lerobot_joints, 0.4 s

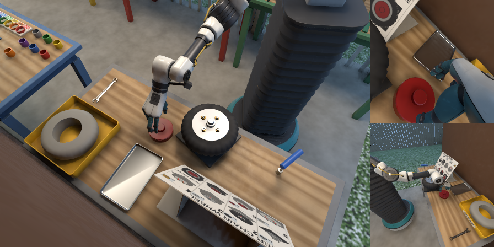R joints 25 41 53 42 -49 -9, 491 -612 92, 0 -1 -100, 96 -28 0, 82, tips 15 0 124, 24 96 126, 6 98 125, -10 40 67, -22 39 60. Torso joints 462. Base. Camera 961 -440 887, -51 -7 -86, -13 99 -1
{"j1.pos": 25.2, "j2.pos": 41.1, "j3.pos": 52.9, "j4.pos": 41.6, "j5.pos": -49.0, "j6.pos": -9.3, "grip.pos": 85, "thumb_x.pos": 15.2, "thumb_y.pos": -0.1, "thumb_z.pos": 124.4, "index_x.pos": 23.5, "index_y.pos": 95.8, "index_z.pos": 125.7, "middle_x.pos": 6.0, "middle_y.pos": 97.5, "middle_z.pos": 125.0, "ring_x.pos": -9.9, "ring_y.pos": 40.3, "ring_z.pos": 67.3, "little_x.pos": -21.6, "little_y.pos": 39.1, "little_z.pos": 60.1, "t1.pos": 462.3, "forward.pos": 0.0, "left.pos": 0.0, "turn_left.pos": 0.0}

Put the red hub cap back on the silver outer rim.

{"j1.pos": 32.6, "j2.pos": 38.5, "j3.pos": 37.6, "j4.pos": 45.2, "j5.pos": -43.1, "j6.pos": -20.9, "grip.pos": 64, "thumb_x.pos": 15.2, "thumb_y.pos": 18.0, "thumb_z.pos": 124.4, "index_x.pos": 23.6, "index_y.pos": 87.4, "index_z.pos": 125.8, "middle_x.pos": 6.0, "middle_y.pos": 88.2, "middle_z.pos": 125.3, "ring_x.pos": -9.9, "ring_y.pos": 40.4, "ring_z.pos": 64.7, "little_x.pos": -21.2, "little_y.pos": 39.0, "little_z.pos": 58.8, "t1.pos": 462.3, "forward.pos": 0.1, "left.pos": 0.0, "turn_left.pos": 0.0}
